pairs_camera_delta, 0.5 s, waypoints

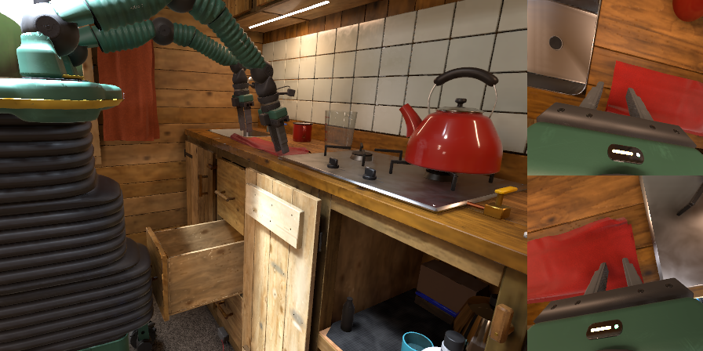R 62 -93 1096, 26 88 40, 51 23 -83, 33. L -77 -206 1387, 10 94 32, 51 23 -83, 50. Base. Camera 1117, 4 -97 -25

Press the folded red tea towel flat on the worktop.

R: position x=-16 y=+2 z=-13 rotation rx=+0.0 ry=+0.0 rz=-0.1 | L: position x=+0 y=+0 z=+0 | base forward=+0 left=+0 turn_left=+0.0
